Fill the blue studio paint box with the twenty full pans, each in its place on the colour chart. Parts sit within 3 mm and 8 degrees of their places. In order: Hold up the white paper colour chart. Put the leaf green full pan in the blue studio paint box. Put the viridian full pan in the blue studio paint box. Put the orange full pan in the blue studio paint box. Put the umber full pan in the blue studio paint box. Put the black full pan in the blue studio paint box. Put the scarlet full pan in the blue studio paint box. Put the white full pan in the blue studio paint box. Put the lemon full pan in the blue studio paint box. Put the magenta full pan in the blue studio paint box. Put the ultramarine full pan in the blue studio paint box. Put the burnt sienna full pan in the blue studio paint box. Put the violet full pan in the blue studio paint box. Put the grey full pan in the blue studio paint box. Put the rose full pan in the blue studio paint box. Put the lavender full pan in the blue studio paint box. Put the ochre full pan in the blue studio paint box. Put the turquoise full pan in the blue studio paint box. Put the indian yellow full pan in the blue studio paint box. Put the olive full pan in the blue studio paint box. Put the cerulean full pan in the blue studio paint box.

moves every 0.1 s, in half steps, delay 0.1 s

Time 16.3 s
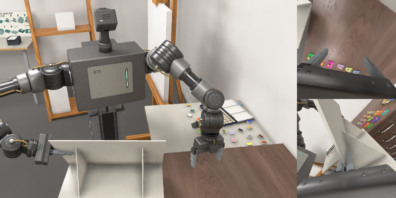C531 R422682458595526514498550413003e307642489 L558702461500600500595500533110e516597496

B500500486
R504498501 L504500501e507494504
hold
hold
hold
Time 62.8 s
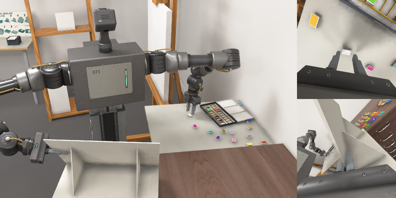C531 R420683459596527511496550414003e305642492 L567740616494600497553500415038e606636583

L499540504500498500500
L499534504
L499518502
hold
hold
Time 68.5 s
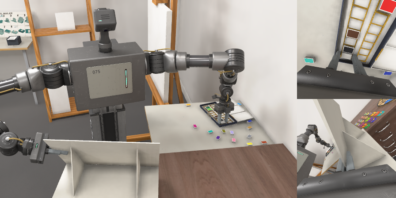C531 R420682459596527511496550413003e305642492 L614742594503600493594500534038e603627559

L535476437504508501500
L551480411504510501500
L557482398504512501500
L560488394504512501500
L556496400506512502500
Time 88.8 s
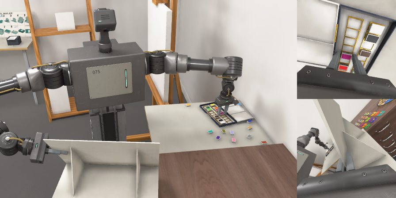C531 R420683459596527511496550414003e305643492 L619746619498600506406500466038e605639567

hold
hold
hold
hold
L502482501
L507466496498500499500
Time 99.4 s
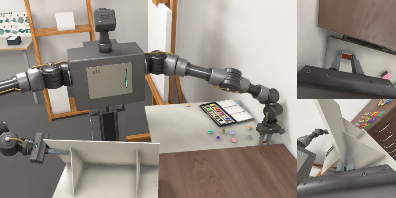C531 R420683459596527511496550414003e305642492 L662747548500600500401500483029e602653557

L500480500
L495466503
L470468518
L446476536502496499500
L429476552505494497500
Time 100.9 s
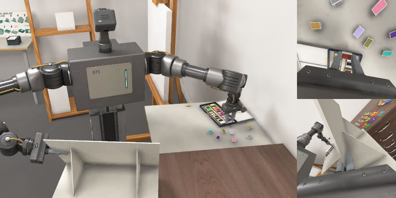C531 R420683458596527511496550414003e305643492 L620738591503599510405506471029e595642535

L446504593506492500500
L454504578504494499500
L466502561504496499500
L482508534
L493514510
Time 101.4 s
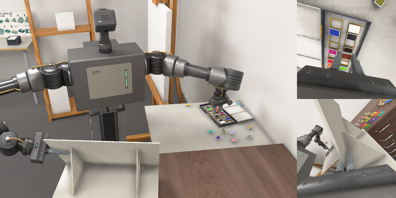C531 R420682459596527511496550413003e305643492 L607740614503599514406508466029e601647549

L500512500
L500504500
hold
hold
L501514504
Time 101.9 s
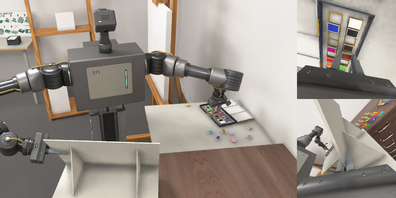C531 R420683459596527511496550414003e305643492 L607741615503599514406508466029e601648549

L503528505498500499500
L502522501
L498508493498500501500
L498506493489500503500
L499506498478500504515
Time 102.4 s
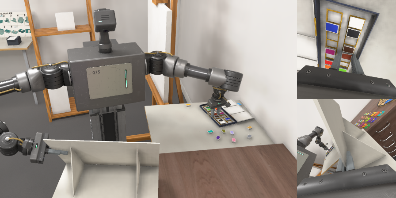C531 R420683459596527511496550413003e305643492 L607745615503599513406508466029e601650551

L500506500478500504509
L500504500484502504500
L500504500
hold
hold
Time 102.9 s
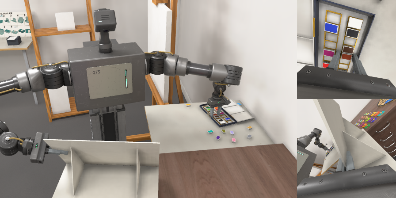C531 R420683459596527511496550413003e305643492 L607746615500600499406500466038e604648562

hold
hold
hold
hold
L500482500500498500500
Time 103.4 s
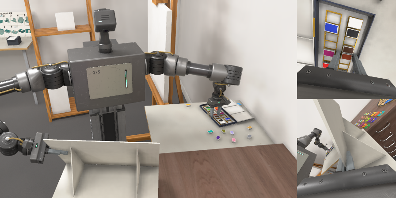C531 R420683459596527511496550413003e305643492 L607746615500600499406500466038e604648562

L500466494500496500500
L495466465500488500500
L490476433500476500500
L485480402500466500500
L482482382500462500500
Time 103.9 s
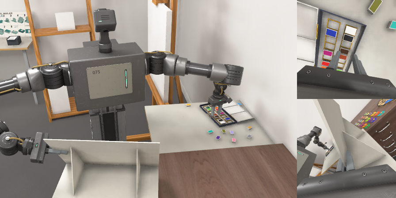C531 R420682459596527511496550413003e305643492 L606740608500600500410500457038e602644554

L480488374500460500500
L480496375500460500500
L482502376499460502500
L485504381499460502500
L489508403500466500500
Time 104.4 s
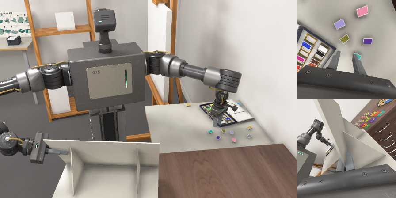C531 R420683459596527511496550414003e305643492 L600738572500600500434500425038e585637519

L489512424500474500500
L495516461500486500500
L500518487
L502514501
hold
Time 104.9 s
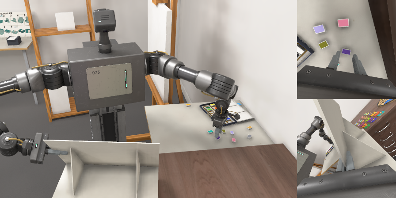C531 R420683459596527511496550414003e305643492 L599741558500600500446500416038e578638512

hold
hold
hold
L502514501
L504530501
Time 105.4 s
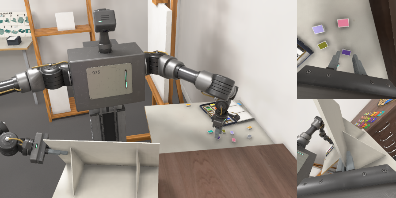C531 R419683458596527511496550414003e305643492 L599741558500600500446500416038e578638512

L504528501
L502518501
hold
hold
L499498502
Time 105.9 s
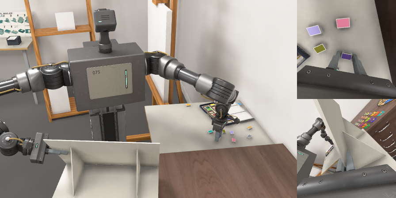C531 R420683459596527511496550414003e305643492 L599747558500600500446500416038e578643513

L499500502500500500487
hold
hold
hold
hold
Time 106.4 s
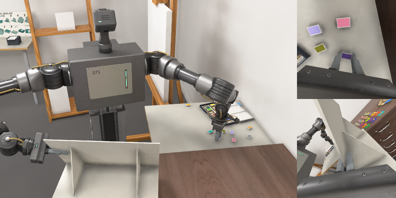C531 R420683459596527511496550414003e305643492 L599747559500600500446500416029e578643513

hold
L500500500500500500495
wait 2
L502482499
L503464503
L511466526502510501500
L522474554504520501500e534486535
L531480580505526504500
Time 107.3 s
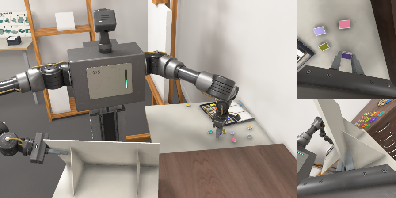C531 R419683458596526511496550414003e305643492 L601741562500600501442501419029e581638516

L537482594507530504500
L538488598508532502500
L532492597506532500500
L532496599506532500500
L535498602508532500500
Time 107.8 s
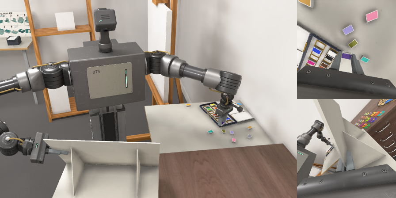C531 R420683458596527511496550414003e305642492 L610737587499600507421504438029e593642532

L539504603508532500500
L538508600507532498500
L532508582507528498500
L525506559505520497500
L514510531502512499500
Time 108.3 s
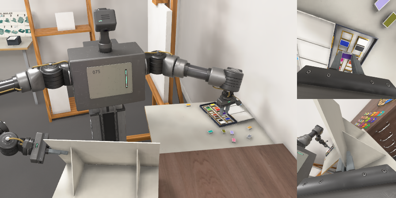C531 R420682459596527511496550413003e305642492 L620739611502599513407507463029e601648549

L505514510
L501510502
hold
hold
hold
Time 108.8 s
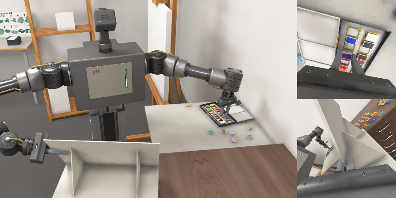C531 R420683459596527511496550414003e305642492 L621741614503599514406508466029e601650551

L501516502
L501532504
L498526499
L496510493496500499500
L496508493487500502500
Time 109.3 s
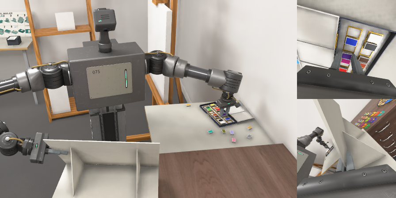C531 R419683459596527511496550413003e305642492 L621745614504599514406509466029e601652552

L499510498477500506515
L500510500480500505509
R501496502 L502510501487502502500
L500508500493502502500
L498508499
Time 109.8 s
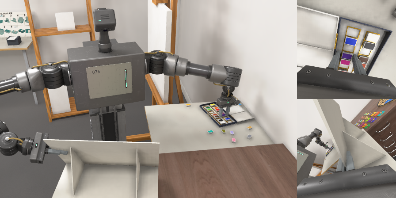C531 R419683459596527511496550414003e305642492 L621746614500600500406500466038e604650563

hold
hold
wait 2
L498490499
L502474494500498500500
L514468473500490500500
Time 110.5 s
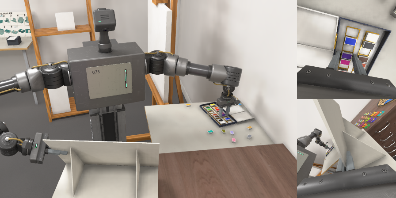C531 R420683459596527511496550414003e305642492 L621744614500600500406500466038e604648562

R500498500 L526474445500484500500
L534480420500478500500
L537484407500474500500
L542488406500474500500
L543490410500474500500
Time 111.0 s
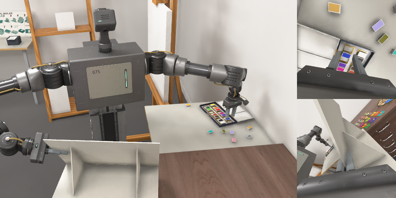C531 R420683459596527511496550414003e305642492 L627739599500600500413500452038e601643551

L543494410501474498500
L544498406501474498500
L545504403500472500500
L541508408500474500500
L534510425500478500500
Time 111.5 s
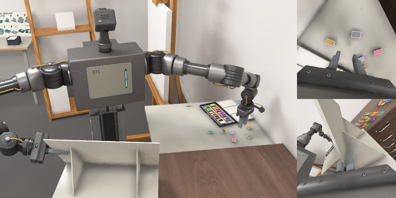C531 R420683459596527511496550414003e305642492 L640738571500600500429500430038e597638539

L527508443500482500500
L515512471
L505516491
hold
L499504502
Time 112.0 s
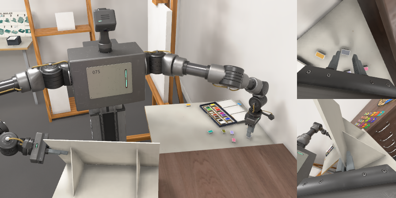C531 R420683459596527511496550414003e305642492 L645741561500600500436500423038e597640539

hold
hold
L501518502
L505534506
L505530506
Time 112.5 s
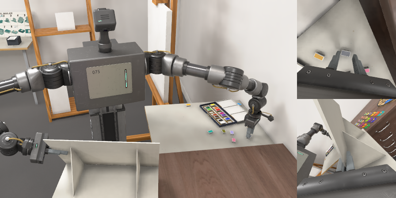C531 R419683459596527511496550414003e305642492 L645745561500600500436500423038e597643540

L503516503
L502506501
hold
hold
L500500500498500499487
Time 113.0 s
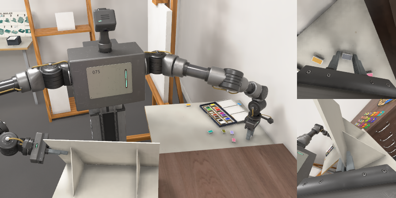C531 R420683459596527511496550414003e305642492 L646747562500600500436500423038e598644541

L500500500
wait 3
L500500500500500500495
hold
hold
L502480501e502480501
